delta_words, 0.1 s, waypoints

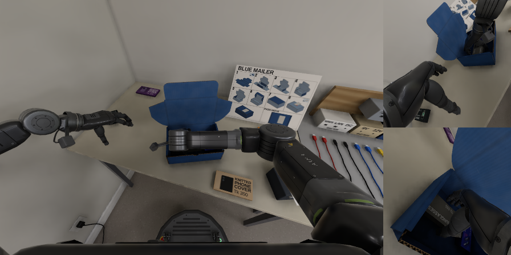R -38 574 371, 20 98 4, -18 0 98, 78, tips 15 0 124, 21 93 126, 4 93 125, -12 94 121, -27 95 107. L -299 437 339, 15 98 15, -69 21 -70, 96, tips 15 13 123, 21 -104 125, 4 -106 125, -13 -106 121, -28 -105 102. Base. Head 0 49. Camera 1409, 0 76 64, 100 0 0

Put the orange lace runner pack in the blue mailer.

R up 80 tipaway 0 open 1t500500500i500500500m500500500r500500501l500500500 L up 1 tipaway 0t500500500i500498500m499500500l500500500 B500500500 E500500
